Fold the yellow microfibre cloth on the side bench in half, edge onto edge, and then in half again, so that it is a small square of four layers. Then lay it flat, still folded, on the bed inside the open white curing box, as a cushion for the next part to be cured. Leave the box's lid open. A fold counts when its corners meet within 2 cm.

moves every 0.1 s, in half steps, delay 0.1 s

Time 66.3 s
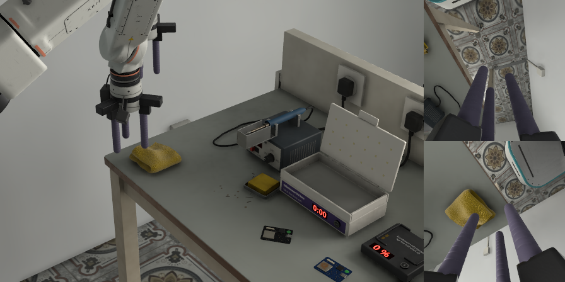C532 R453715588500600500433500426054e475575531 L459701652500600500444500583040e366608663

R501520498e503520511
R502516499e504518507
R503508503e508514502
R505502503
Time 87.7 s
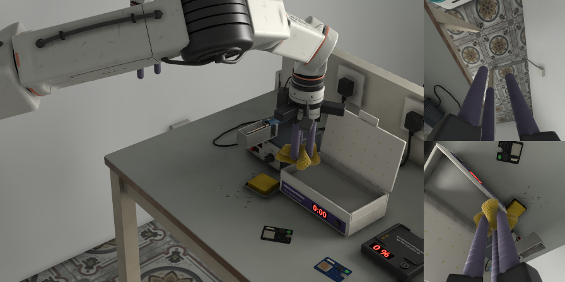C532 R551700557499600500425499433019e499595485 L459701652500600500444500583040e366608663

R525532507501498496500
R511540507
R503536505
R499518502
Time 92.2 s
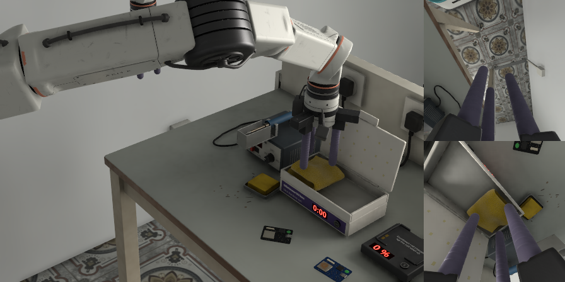C532 R555702559500600501426501433056e500596488 L459701652500600500444500583040e365608663

R496490499
hold
hold
R491484512498514499500
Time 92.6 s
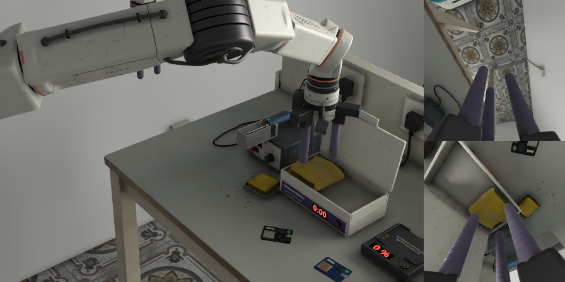C532 R555701559500600501426500433056e499596488 L459701652500600500444500583040e366608663

R485470527498528499500
R479468542498534499500
R475476549500536500500e494496546
R476484545500536500500
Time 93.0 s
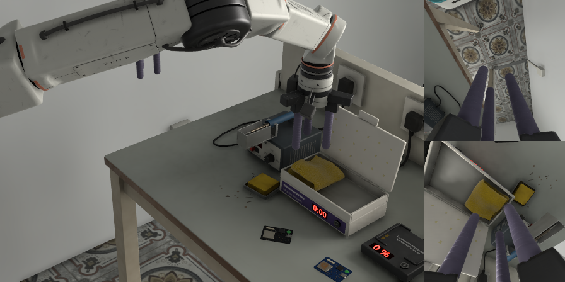C532 R551696568500600500412500453056e498592495 L459701652500600500444500583040e366608663

R481492534500540500500
R489494520500560500500
R494496507500580500500
R498498499500588500500
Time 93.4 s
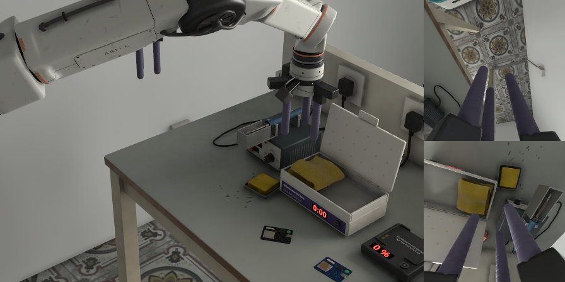C532 R549695573500600499400500498056e495588502 L459701652500600500444500583040e366608663

R499498498502590501500e492492523
R499498498500590500500
R499496498500590500500
R498496501500592500500e487492528
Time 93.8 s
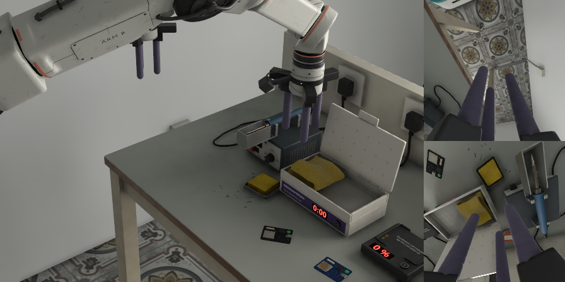C532 R549695573499600500422499563056e492584507 L459701652500600500444500583040e366608663

R496498499500594500500
R498498499500594500500
R498498499500594500500
R499498498500596500500
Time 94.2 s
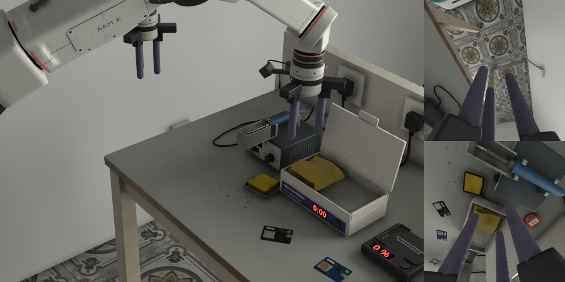C532 R549695573499600500475499597056e489581511 L459701652500600500444500583040e366608663

R499496498500596500500e486498529
R498496499500586500500
R497498497500548500500
R499498498500514500500
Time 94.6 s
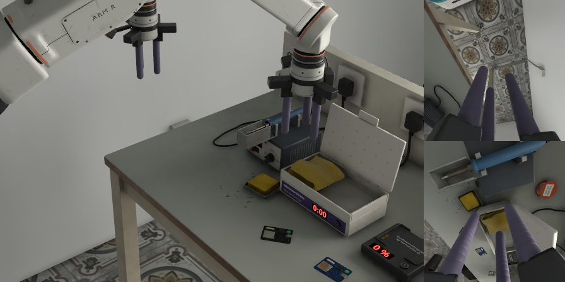C532 R549695573500600501542499591056e485578518 L459701652500600500444500583040e366608663

R499498498
hold
hold
R498498499501500498540
R499498498501500498540
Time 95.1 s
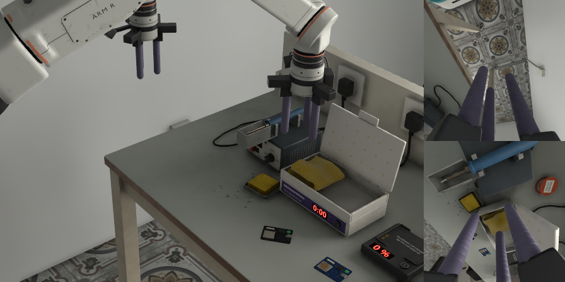C532 R549695573500600501542499591056e485578518 L459701652500600500444500583040e366608663

R499498498500500500540
R499498498500500500540
R498498499500500500520
hold
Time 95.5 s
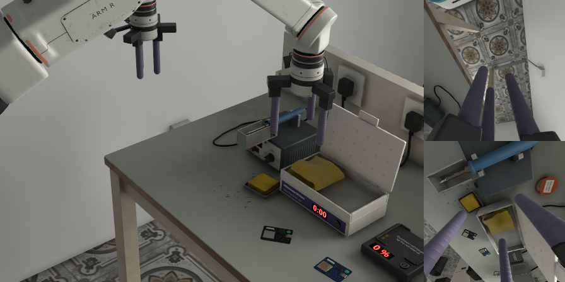C532 R549695573500600501542499591116e485578518 L459701652500600500444500583040e366608663

hold
hold
R501500482498484499460
R504500462498468499460
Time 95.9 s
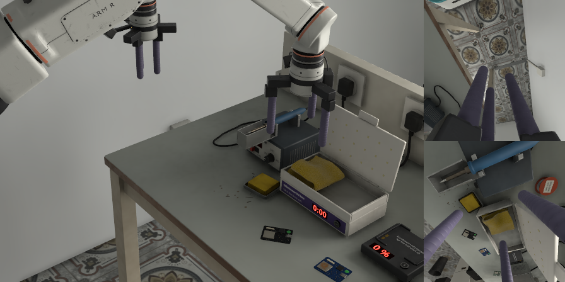C532 R549695573500600500541500591116e485578518 L459701652500600500444500583040e366608663

R505500450500464500460
R506498444500464500460
R505498450500464500460
R503500464500460500463
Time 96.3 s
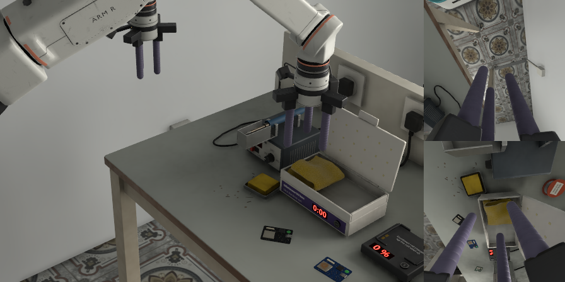C532 R550695561500600500510500599050e488575508 L459701652500600500444500583040e366608663

R501500482500438500500e519518466
R500498494500416500500e522524464
R499498498500408500500
R499498498500406500500
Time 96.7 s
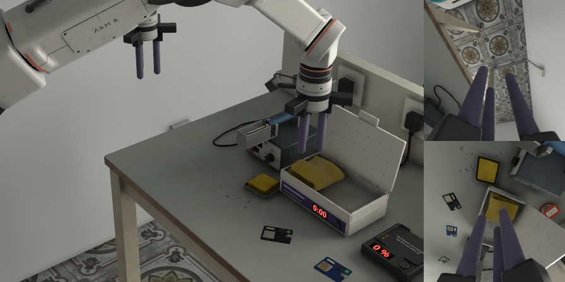C532 R551696558500600500453500588030e491578499 L459701652500600500444500583040e366608663

R496498499500406500500
R496498499500406500500e518532472
R498498499500406500500
R499498498500408500500
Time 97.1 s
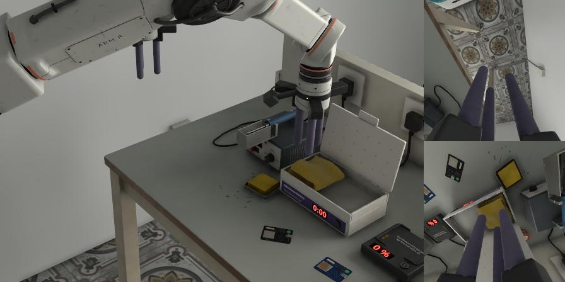C532 R551696558500600500406500534030e495583492 L459701652500600500444500583040e366608663

R498498499500410500500
R498498499501410498500e514532479
R496498499501410498500
R499498498500412500500
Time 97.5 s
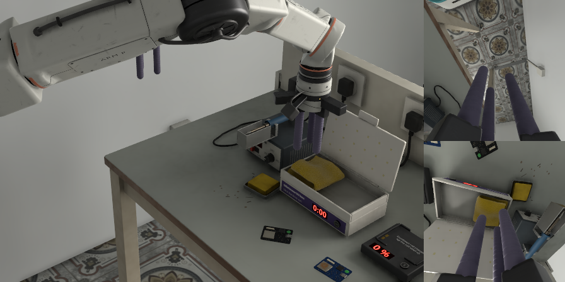C532 R551696558500600500406500466030e497588486 L459701652500600500444500583040e366608663

R511512499500438500500
R525530500500474500500
R529538499
R527536499
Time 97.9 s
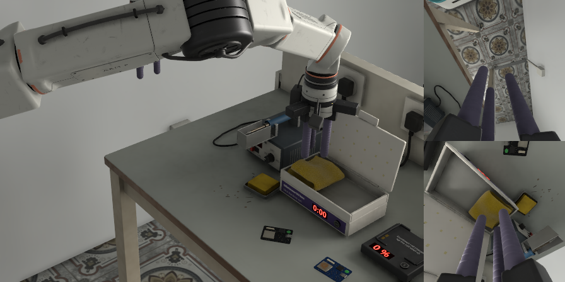C532 R556701558500600500420499440030e499595488 L459701652500600500444500583040e366608663

R519530499
R509524498
R500522500
R498522499
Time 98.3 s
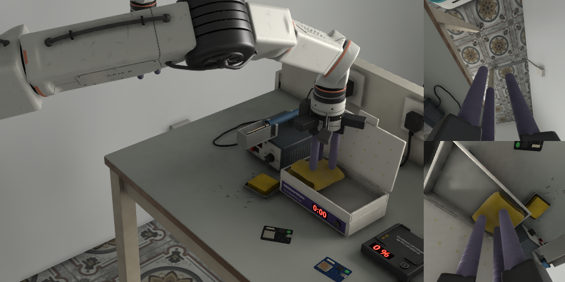C532 R558708558500600500420500441030e500600491 L459701652500600500444500583040e365608663

R498522499e503526505
R498520499e504526507
R499514498
R498504499
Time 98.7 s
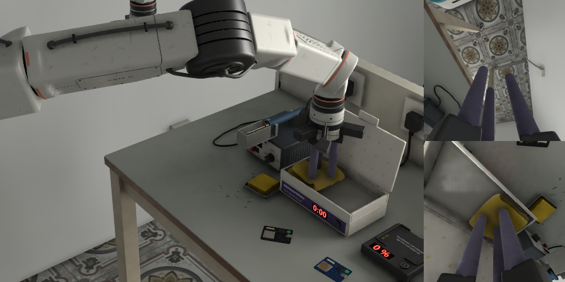C532 R559712558500600500420500441030e501603491 L459701652500600500444500583040e366608663

R496500501500498500500
R495500503500494500500
R497500503500492500500
R497500503500492500500
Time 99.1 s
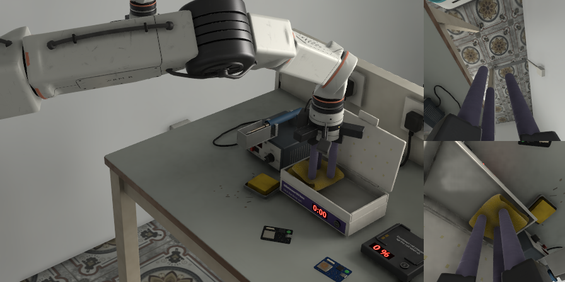C532 R558713558500600500422500438030e501604492 L459701652500600500444500583040e366608663

R495500503
hold
hold
R498488499
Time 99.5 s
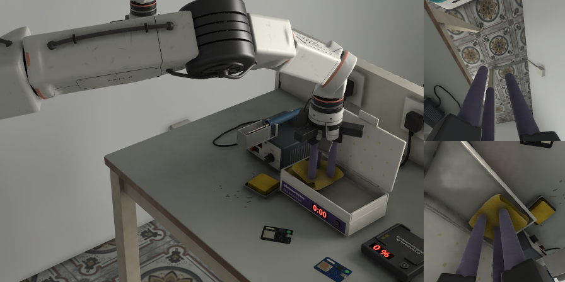C532 R558713559500600500423500436030e501604492 L459701652500600500444500583040e366608663

R498474499
R496464499
R494458498500498500530
R488454497
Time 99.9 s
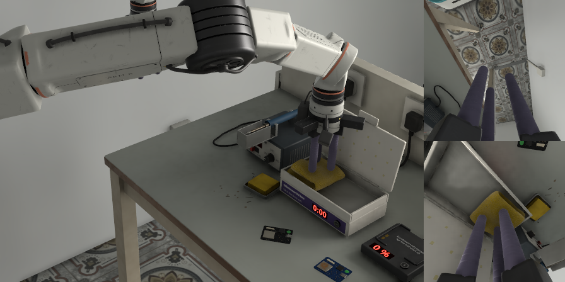C532 R558706559500600500423500436030e500600490 L459701652500600500444500583040e366608663

R483456495
R485472496
hold
hold
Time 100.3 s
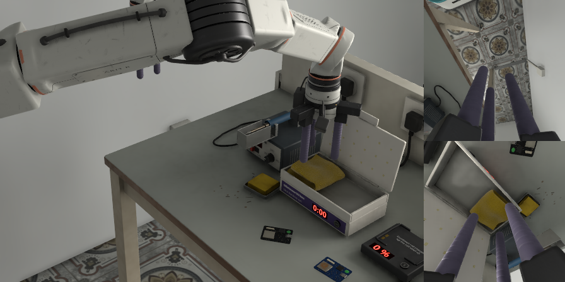C532 R555700558500600500423500436060e499595488 L459701652500600500444500583040e366608663

hold
hold
hold
R491484512501516498500
R484474529501530498500
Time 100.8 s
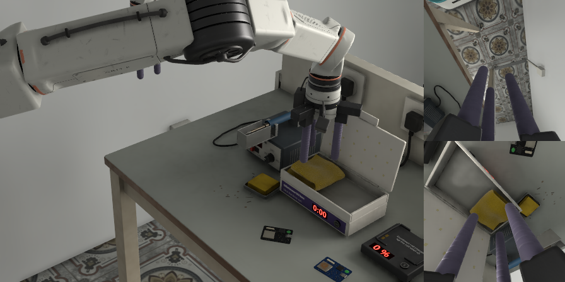C532 R555700559500600500422500437060e499594489 L459701652500600500444500583040e366608663

R476474545500534500500
R472480551500536500500e492496546
R475486547500536500500
R480492538500538500500
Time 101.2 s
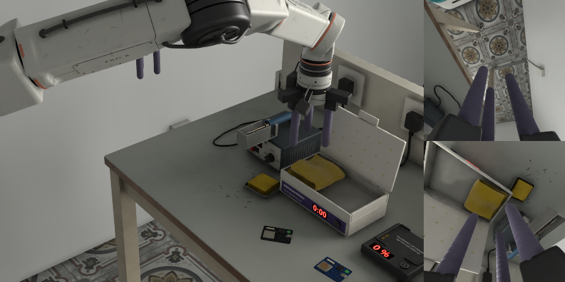C532 R551696568500600500410500457060e497591494 L459701652500600500444500583040e366608663

R486494521500558500500
R495496505500580500500
R499496498502588501500
R499498498500590500500e492494525
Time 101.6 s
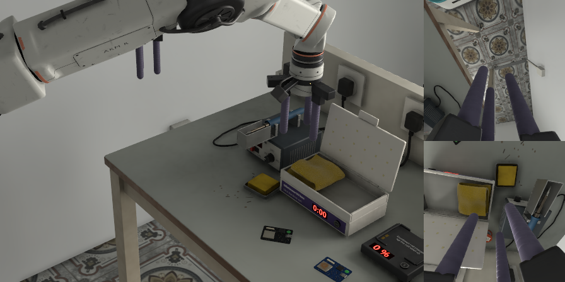C532 R549695573500600499400500501060e495588502 L459701652500600500444500583040e366608663

R498498499500590500500
R498498499500592500500
R496498499500592500500
R497496497500594500500
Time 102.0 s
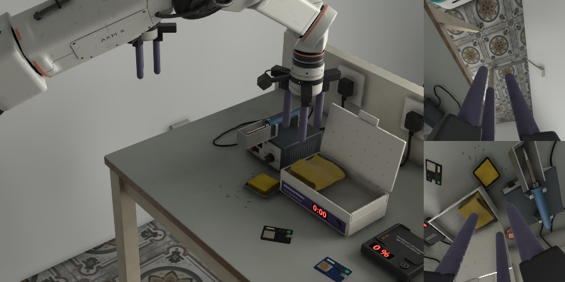C532 R549695573500600500431500572060e491583509 L459701652500600500444500583040e366608663

R499496498500594500540e486494531
R499498498500594500540
R498498499500592500540
R498498499498592499540
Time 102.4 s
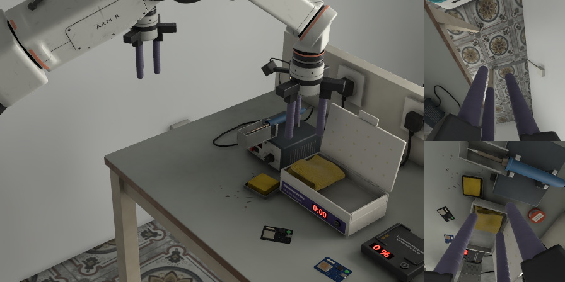C532 R549695573500600500497500600084e487579515 L459701652500600500444500583040e366608663

R498498499498582499518e489504528
R498498499500546500500
hold
hold
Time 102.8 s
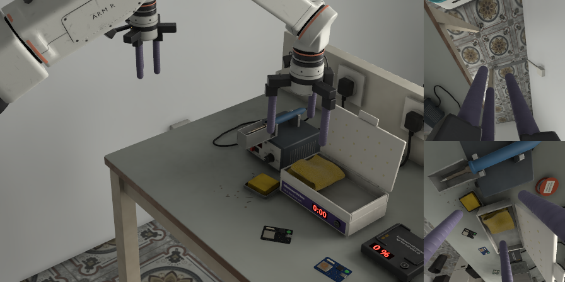C532 R549695573499600500543501590116e485578518 L459701652500600500444500583040e366608663

hold
hold
hold
R485484478 L498498499500500500540
R475470454 L499498498500500500540
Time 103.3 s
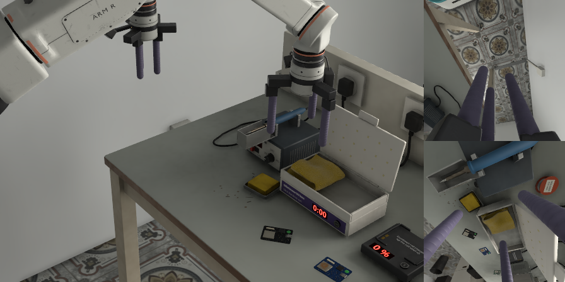C532 R548695572499600499542501591116e485576517 L459701652500600500444500583040e366608663

R467460438 L497496497500500500540
R463458428 L499496498500500500540
R464464423 L498498499500500500536
R465472419
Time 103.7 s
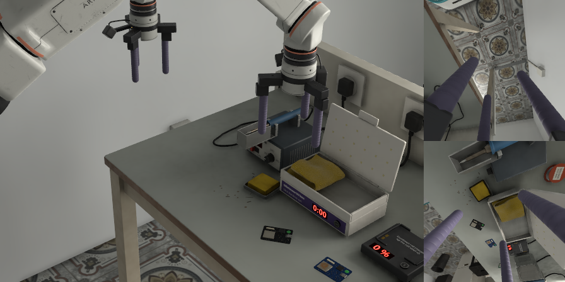C532 R542687560500600500542500591116e481565509 L459701652499600499444500583094e366608663

R468478415
R469482413e485468440
R469484413e485472440
R470484418e483474448
